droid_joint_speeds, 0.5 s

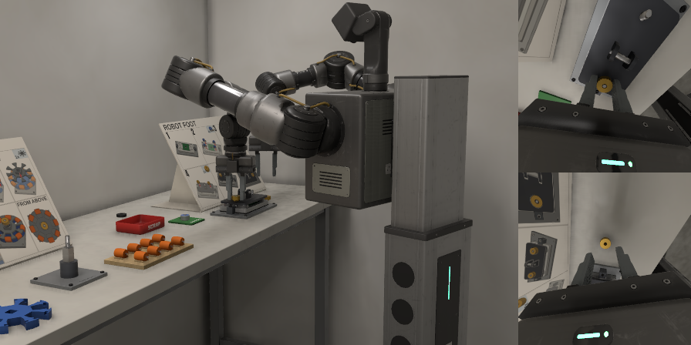R joints 114 11 -115 85 -72 25 29, 572 -122 92, 0 0 -100, -71 -70 0, 40. L joints 110 13 -109 107 -70 15 127, 482 92 55, 0 0 -100, -83 -55 0, 27. Torso joints 649. Base. Camera -976 1394 430, 71 -68 -15, -69 -72 -1

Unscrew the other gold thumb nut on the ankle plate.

[0.00, 0.00, 0.00, 0.00, 0.00, 0.00, 0.00, 0.63, -0.02, 0.00, 0.02, -0.01, -0.02, 0.00, 0.61, 0.62, 0.000, 0.000, 0.000, 0.000]
